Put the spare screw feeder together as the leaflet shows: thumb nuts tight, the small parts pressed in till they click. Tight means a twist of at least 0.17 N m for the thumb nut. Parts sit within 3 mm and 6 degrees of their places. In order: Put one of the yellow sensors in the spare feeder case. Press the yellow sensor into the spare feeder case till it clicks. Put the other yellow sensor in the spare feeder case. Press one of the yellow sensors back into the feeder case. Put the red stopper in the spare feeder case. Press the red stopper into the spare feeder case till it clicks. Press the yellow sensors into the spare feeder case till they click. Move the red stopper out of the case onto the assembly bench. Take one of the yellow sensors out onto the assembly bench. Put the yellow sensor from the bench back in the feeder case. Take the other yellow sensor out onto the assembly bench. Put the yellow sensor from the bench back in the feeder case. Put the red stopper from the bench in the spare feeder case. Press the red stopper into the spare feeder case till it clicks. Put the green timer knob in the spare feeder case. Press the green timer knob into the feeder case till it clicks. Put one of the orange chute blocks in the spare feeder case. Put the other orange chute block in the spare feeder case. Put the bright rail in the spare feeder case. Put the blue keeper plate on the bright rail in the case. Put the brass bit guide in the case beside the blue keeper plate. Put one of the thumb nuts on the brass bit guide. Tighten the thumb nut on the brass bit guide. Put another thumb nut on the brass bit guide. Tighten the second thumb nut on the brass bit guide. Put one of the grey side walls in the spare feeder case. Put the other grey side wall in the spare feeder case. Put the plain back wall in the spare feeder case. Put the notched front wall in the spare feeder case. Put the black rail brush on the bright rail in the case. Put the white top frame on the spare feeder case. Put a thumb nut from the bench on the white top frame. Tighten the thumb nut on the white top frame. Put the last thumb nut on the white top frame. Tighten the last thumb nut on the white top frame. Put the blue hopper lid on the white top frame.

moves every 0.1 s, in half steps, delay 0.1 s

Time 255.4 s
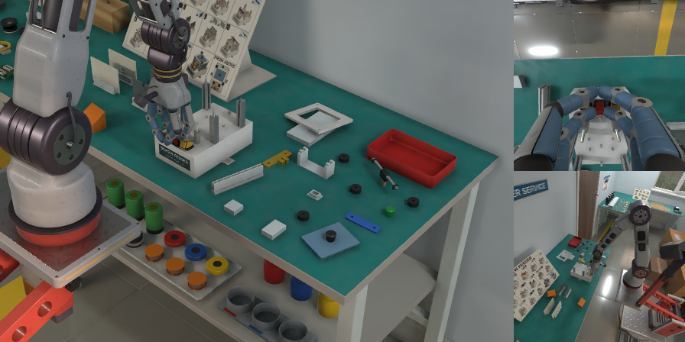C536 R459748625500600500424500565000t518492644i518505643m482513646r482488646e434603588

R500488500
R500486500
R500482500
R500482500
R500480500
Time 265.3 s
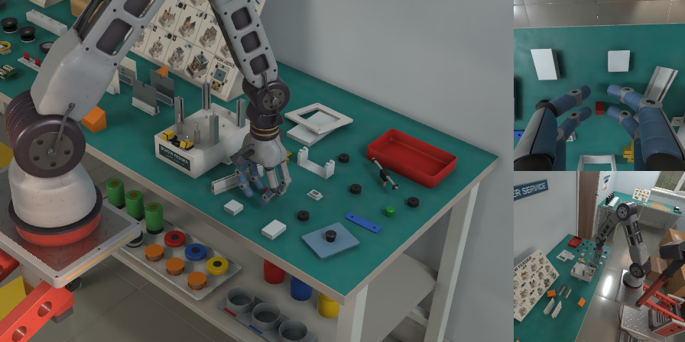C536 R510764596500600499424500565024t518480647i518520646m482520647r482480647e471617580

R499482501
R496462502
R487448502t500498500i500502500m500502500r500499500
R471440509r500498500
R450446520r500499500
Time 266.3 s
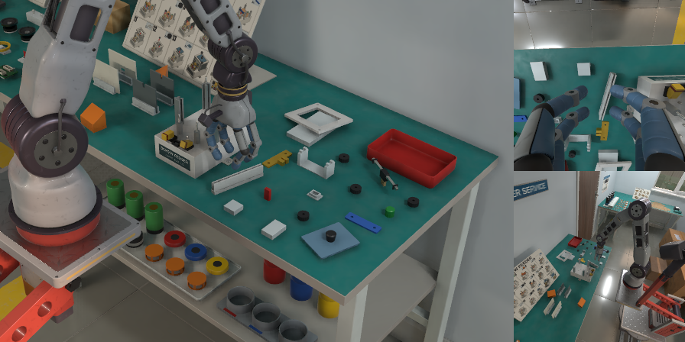C536 R490743605500600500424501566034t518475647i518525647m482525647r482475647e445602576

R424468534t500499500i500502500m500502500r500499500
R424480540t500496500i500505500m500505500r500496500
R425496548t500499500i500501500m500501500r500499500
R427504553t500496500i500504500m500504500r500495500
R426506550t500499500i500501500m500501500r500498500
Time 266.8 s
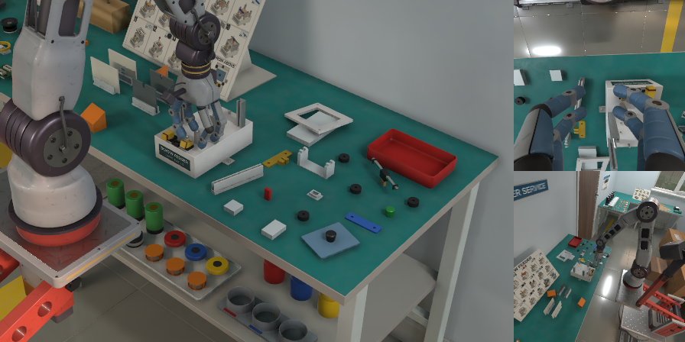C536 R471739616500600500425500566041t518472647i518528647m482529647r482472647e433599577

R435504546t500496500i500504500m500504500r500495500
R446506540t500499500i500501500m500501500r500499500
R462504531t500496500i500504500m500504500r500496500
R474502520t500493500i500507500m500507500r500494500
R488500511r500494500
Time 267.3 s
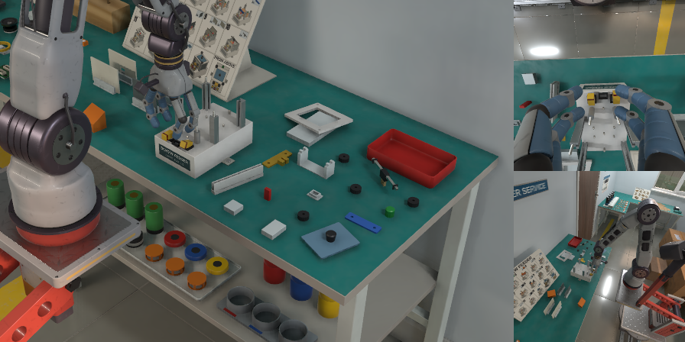C536 R459740625500600500425500566051t518466647i518533647m482533647r482466647e429599581

hold
hold
hold
Rr500499500
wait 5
R501502499t500501500i500499500m500499500r500501500
R503502497501498499500t500502500i500498500m500498500r500502500
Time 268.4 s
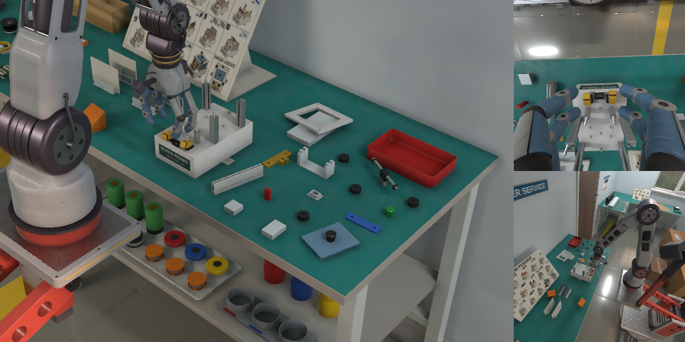C536 R459740625500600500425500566060t518462647i518537647m482538647r482462647e429599581

R505504494503498497500t500505500i500495500m500495500r500505500
R508506491504498496500i500494499m500494499r500506499
R511510488505498497500t500501500i500499500m500499500r500501500
R512512487507498495500t500503500i500498500m500498500r500502500
R513512488507500495500t500506500i500495500m500495500r500505500
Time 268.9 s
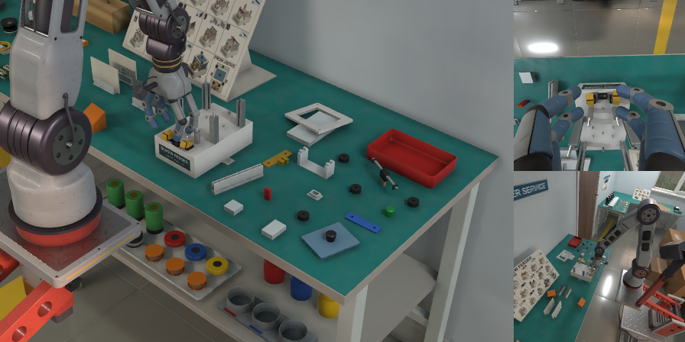C536 R460742623502600503424499565051t518466647i518533646m482533647r482467646e430599580

R512512487505498494500t500509500i500491500m500491500r500509500
R511514488505498494500t500510500i500489500m500489500r500511500
R509518490504498496500t500502500i500498500m500497500r500503500
R505526494503500497500t500506498i500492498m500492498r500508498
R503530500t500503500i500498500m500498500r500502500
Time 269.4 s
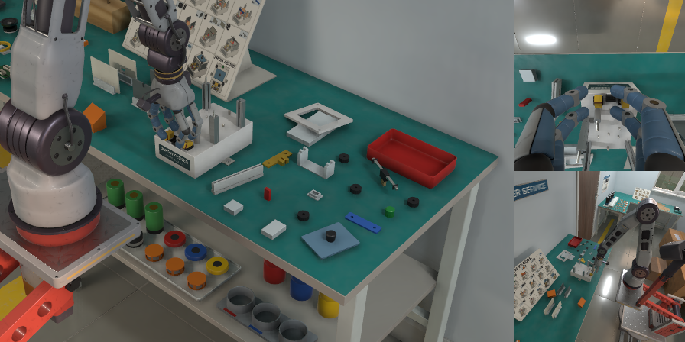C536 R463746620506600508423500564032t518476647i518524646m482524647r482476646e432600581

R500530500t500504500i500496500m500496500r500504500
R500524500t500501500i500498500m500498500r500502500
R499516499t500505499i500492498m500491498r500509498
R500510500t500499500i500501500m500501500r500499500
R500506500t500503499i500497499m500497499r500503499
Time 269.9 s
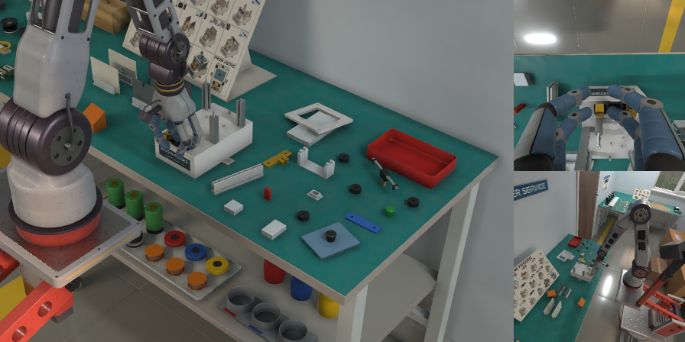C536 R463752620507599508423500564019t518482646i518517645m482516645r482483645e436603586

Rt500498501i500503502m500503502r500497502
Rm500502501r500498501
Ri500502501
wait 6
Rt500503500i500497500m500497500r500503500
Rt500503499i500496499m500495499r500504499
Rt500501500i500499500m500499500r500501500
